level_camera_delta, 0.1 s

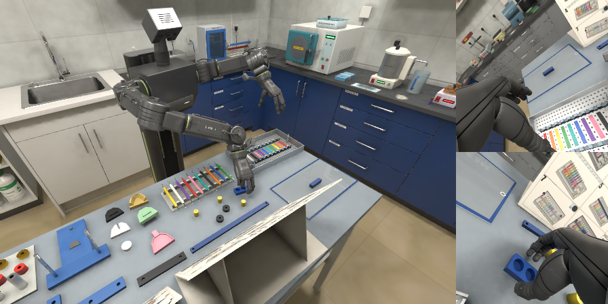R 69 623 614, -1 100 0, 37 0 -93, 41, tips 13 12 104, 20 67 106, 5 66 106, -8 34 56, -18 33 50. L 177 419 877, 0 100 0, -73 0 68, 81, tips 13 10 103, 18 -89 104, 3 -90 105, -11 -90 102, -24 -88 86. Base. Camera 647, 0 60 80, 100 0 0

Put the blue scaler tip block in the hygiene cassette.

R500507500500500500501t500499500i500500500m500500500r500500500l500500500 L500500500
